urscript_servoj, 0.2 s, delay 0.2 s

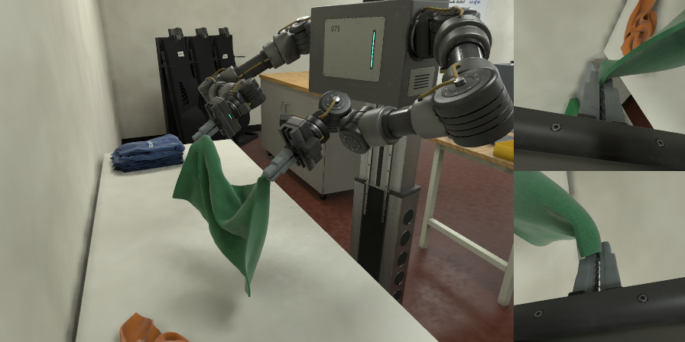R joints 54 36 -79 127 5 -91 -13, 568 -152 1167, 87 0 -50, 50 0 87, 4. L joints 73 37 -113 128 48 -88 -30, 569 182 1165, 87 0 -50, -50 -1 -87, 3. Torso joints 940. Base. Camera 995 738 1446, -53 -76 -36, -81 58 -2
servoj([0.9393, 0.6248, -1.3802, 2.2123, 0.0807, -1.5825, -0.2354]) # right
rq_move(245) # right
servoj([1.2744, 0.6509, -1.9779, 2.2286, 0.8443, -1.5362, -0.5173]) # left
rq_move(249) # left
set_torso([0.940])
set_base([0.000, 0.000, 0.0000])

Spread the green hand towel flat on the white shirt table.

servoj([0.9414, 0.6191, -1.3811, 2.2068, 0.0801, -1.5838, -0.2334]) # right
rq_move(255) # right
servoj([1.2608, 0.6559, -1.9645, 2.2250, 0.8587, -1.5282, -0.5437]) # left
rq_move(250) # left
set_base([-0.037, 0.003, -0.2031])
